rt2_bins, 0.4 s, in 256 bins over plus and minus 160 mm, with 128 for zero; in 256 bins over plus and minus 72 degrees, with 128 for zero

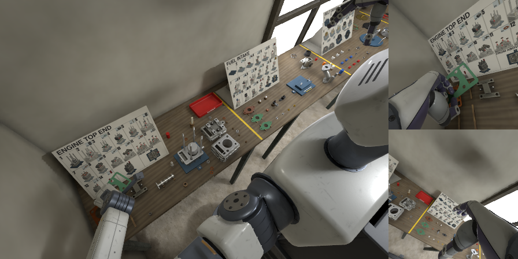R 275 -358 622, 0 0 -100, 100 0 0, 96, tips 15 -12 123, 21 106 124, 4 106 125, -13 107 122, -28 104 102. L 401 487 187, -1 0 -100, -92 -39 0, 2, tips 17 -34 106, 18 -57 108, 7 -43 68, -10 -41 60, -22 -40 54. Base. Camera 87 344 950, 44 -31 -84, -58 -82 0

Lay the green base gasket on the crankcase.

0 128 128 128 128 128 128 0 128 128 128 128 128 128 128 128 128 128 128 128 128 128 128 133 107 144 128 127 98 255 128 128 128 128 128 128 128 128 128 128 128 128 128 128 128 128 128 128
